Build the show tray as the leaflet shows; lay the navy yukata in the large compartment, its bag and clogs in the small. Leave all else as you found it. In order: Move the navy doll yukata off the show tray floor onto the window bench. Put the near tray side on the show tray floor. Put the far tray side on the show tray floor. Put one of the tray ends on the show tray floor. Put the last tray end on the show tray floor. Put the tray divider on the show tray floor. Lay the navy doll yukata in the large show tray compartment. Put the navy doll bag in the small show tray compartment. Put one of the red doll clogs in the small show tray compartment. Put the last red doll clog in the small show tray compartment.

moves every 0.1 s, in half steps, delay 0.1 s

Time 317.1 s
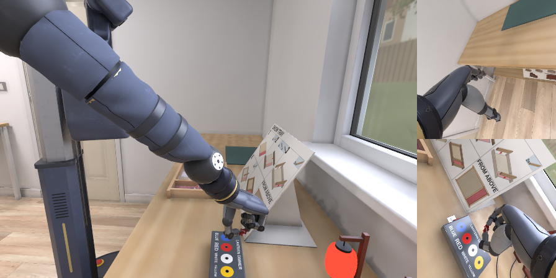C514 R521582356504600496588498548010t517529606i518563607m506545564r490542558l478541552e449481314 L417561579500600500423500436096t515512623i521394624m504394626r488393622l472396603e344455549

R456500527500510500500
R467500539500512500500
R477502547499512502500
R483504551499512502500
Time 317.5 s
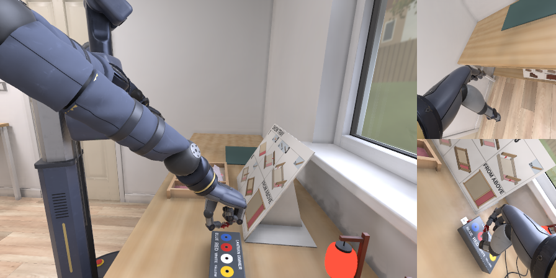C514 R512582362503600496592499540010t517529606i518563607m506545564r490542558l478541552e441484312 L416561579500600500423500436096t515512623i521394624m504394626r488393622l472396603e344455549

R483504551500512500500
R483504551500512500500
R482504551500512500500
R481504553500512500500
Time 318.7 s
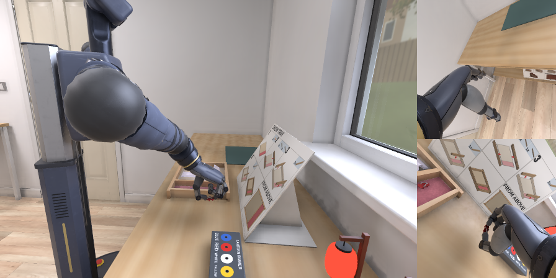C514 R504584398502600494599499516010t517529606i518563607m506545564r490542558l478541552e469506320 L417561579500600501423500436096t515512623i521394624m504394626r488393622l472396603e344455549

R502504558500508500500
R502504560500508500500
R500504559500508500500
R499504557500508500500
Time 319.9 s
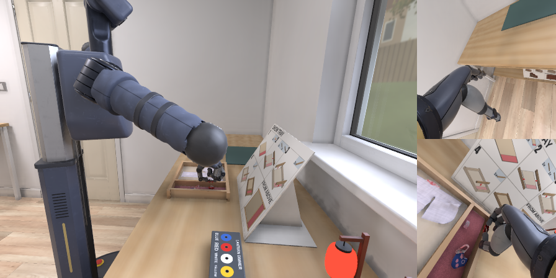C514 R505588436501600494600499498010t517529606i518563607m506545564r490542558l478541552e500529360 L417561579500600501423500436096t515512623i521394624m504394626r488393622l472396603e343455549

R501512522500502500500
R502514505
R500510500
hold
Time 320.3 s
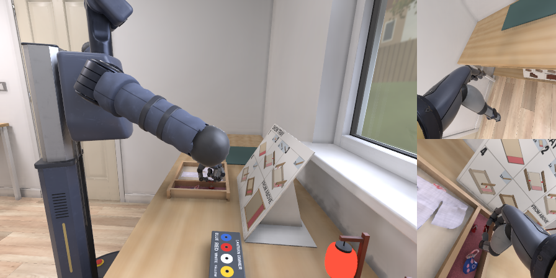C514 R505591440500600494600499496010t517529606i518563607m506545564r490542558l478541552e502532367 L417561579500600500423500436096t515512623i521394624m504394626r488393622l472396603e344455548

R500500500
hold
hold
R501504496
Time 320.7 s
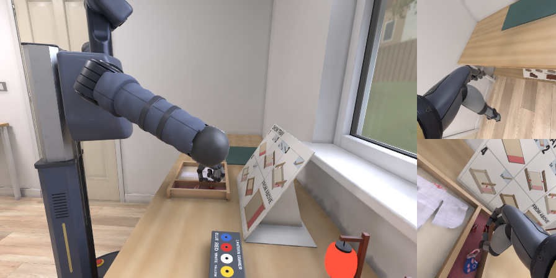C514 R505591440500600494600499497010t517529606i518563607m506545564r490542558l478541552e502532367 L417561579500600500423500436096t515512623i521394624m504394626r488393622l472396603e344455548

R499508496
R499510496
R501510496
R501510496
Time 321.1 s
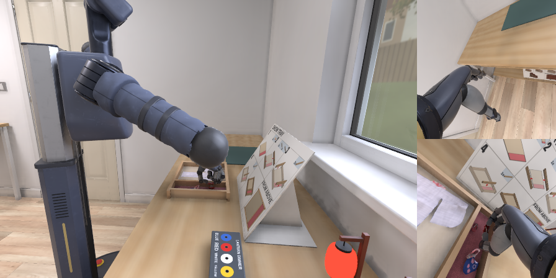C514 R505593440501600495600499497010t517529606i518563607m506545564r490542558l478541552e502533366 L417561579500600500423500436096t515512623i521394624m504394626r488393622l472396603e344455548

R499510496
R499510497
R500510500
R500510500
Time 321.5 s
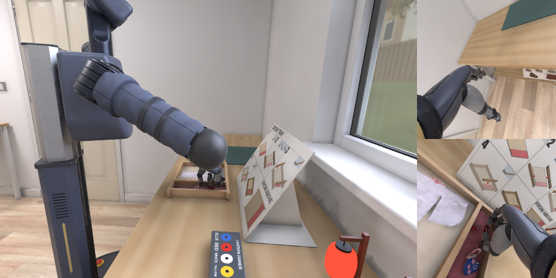C514 R505595439500600494600499496010t517529606i518563607m506545564r490542558l478541552e501534365 L417561579500600501423500436096t515512623i521394624m504394626r488393622l472396603e344455548

R500510500
R500510500t500503499i501495499r500501499
R498510499
R498512499
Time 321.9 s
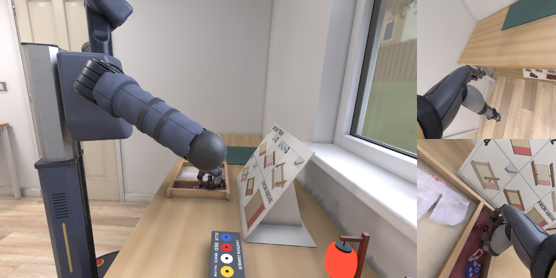C514 R505597439501600494600499497010t517529606i518563608m506545564r490542558l478541552e500535366 L417561579500600500423500436096t515512623i521394624m504394626r488393622l472396603e344455548

R500510500
R500508500
R500506500
R498504499
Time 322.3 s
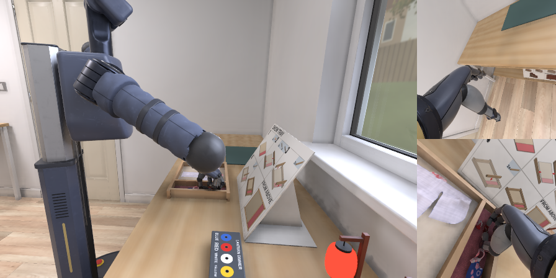C514 R505599439501600494600499497010t517529607i518563608m506545564r490543557l478541552e500536366 L417561579500600500423500436096t515512623i521394624m504394626r488393622l472396603e344455548

R500500500
R500500500
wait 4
Rt501504499i501494498
Rt500502499i500496498m500500501r500500501l500500501
Rt500498500i500502499m500499505r500498503l501498503
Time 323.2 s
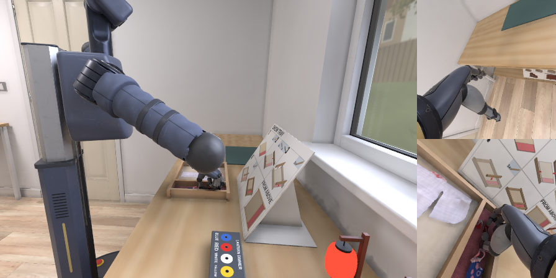C514 R505599439501600495600499497010t517529607i518563608m506545564r490543557l478541552e500536366 L417561579500600500423500436096t515512623i521394624m504394626r488393622l472396603e344455548

Rt499495499i499507499m500498508r500498507l501498506
Rt499494500i499508500m500499508r500499504l500499503
Rt499495500r500500502l500500502
Rt500498500r500500502l500500502
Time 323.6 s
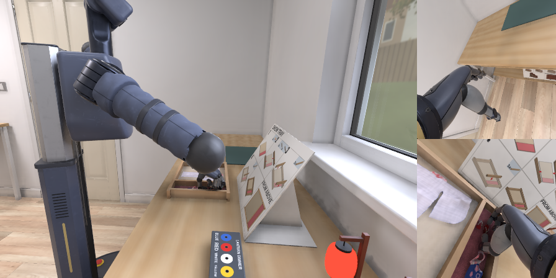C514 R505599439501600494600499497016t517525606i517569608m506543572r490541563l479539557e500536366 L417561579500600500423500436096t515512623i521394624m504394626r488393622l472396603e344455548

Rl500499502
Rr500500502l500500502
Rr500500502
hold
R500496500
R499490497
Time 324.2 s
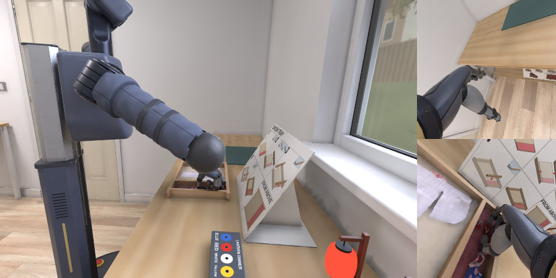C514 R505599439501600494600499497019t517523606i517571608m506543574r490540566l479539559e500536366 L417561579500600500423500436096t515512623i521394624m504394626r488393622l472396603e344455548

R501482498
R500476500
R500468500
R498460499
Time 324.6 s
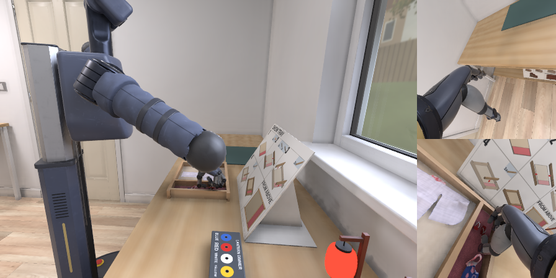C514 R505596439501600495600499497019t517523606i517571608m506543574r490540566l479539559e500535365 L417561579500600501423500436096t515512623i521394624m504394626r488393622l472396603e344455548

R501454498
R503450499
R502464501
R500486500
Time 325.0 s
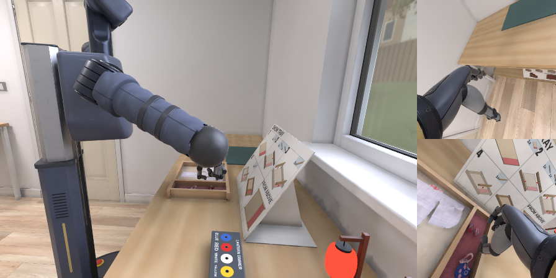C514 R505586439501600495600499497019t517523606i517571608m506543574r490540566l479539559e502531364 L417561579500600500423500436096t515512623i521394624m504394626r488393622l472396603e344455548

Re505494504
hold
hold
R501484496t500498500i500502500
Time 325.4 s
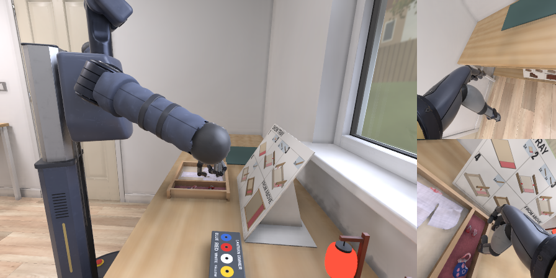C514 R505584439501600494600499496019t517523606i517571608m506543574r490540566l479539559e503530365 L417561579500600500423500436096t515512623i521394624m504394626r488393622l472396603e344455548

R503466492t498490504i498510504
R504448489t498487511i498517515
R504436484t499481516i499522516
R504428482t500476512i501520510e507460486
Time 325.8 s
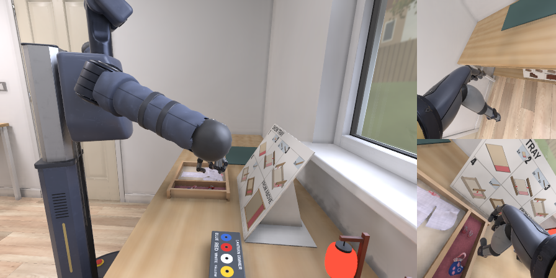C514 R505577437501600495600499497033t515514611i515582615m506543574r490540566l479539559e503527363 L417561579500600500423500436096t515512623i521394624m504394626r488393622l472396603e344455548

R504424482t501479505i501512502e511444487
R504422482i501508499e513426488
R504426484t500495500i500504499e511418487
R504432484t499499500i500503499e505418487
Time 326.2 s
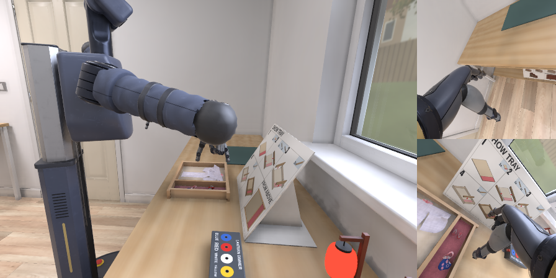C514 R506561433501600495600499497069t516489623i515603624m506543574r490540566l479539559e505515360 L417561579500600500423500436096t515512623i521394624m504394626r488393622l472396603e344455548

R505440487e500424489
R503464491
hold
hold
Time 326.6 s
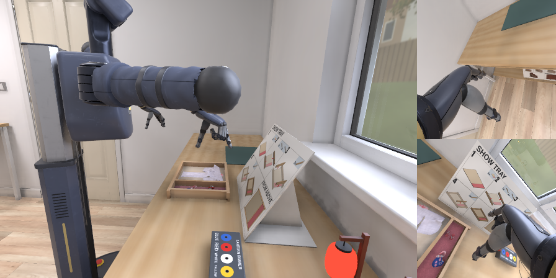C514 R507549431501600495600499497070t515488623i516603625m506543574r490540566l479539559e506501357 L416561579500600500423500436096t515512623i521394624m504394626r488393622l472396603e344455548

R502500501
hold
hold
hold
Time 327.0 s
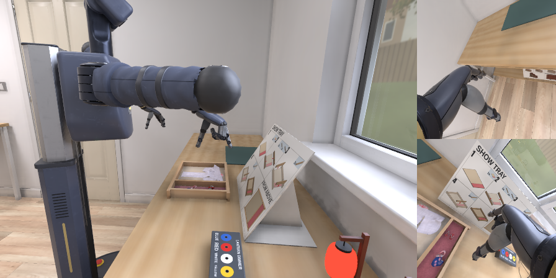C514 R507549431500600494600499497070t515488623i516603625m506543574r490540566l479539559e505501357 L417561579500600500423500436096t515512623i521394624m504394626r488393622l472396603e344455548

hold
hold
hold
hold
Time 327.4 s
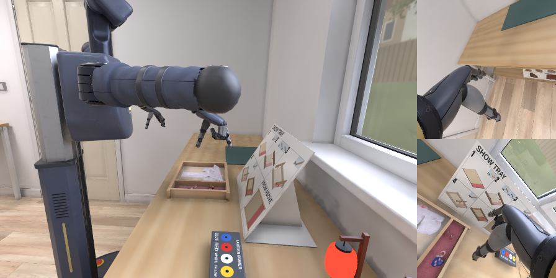C514 R507549431501600494600499497070t515488623i516603625m506543574r490540566l479539559e505501357 L417561579500600500423500436096t515512623i521394624m504394626r488393622l472396603e344455548

hold
hold
hold
hold
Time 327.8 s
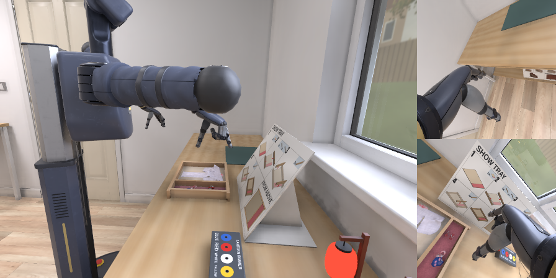C514 R507549431501600494600499497070t515488623i516603625m506543574r490540566l479539559e506501357 L417561579500600500423500436096t515512623i521394624m504394626r488393622l472396603e344455548

done
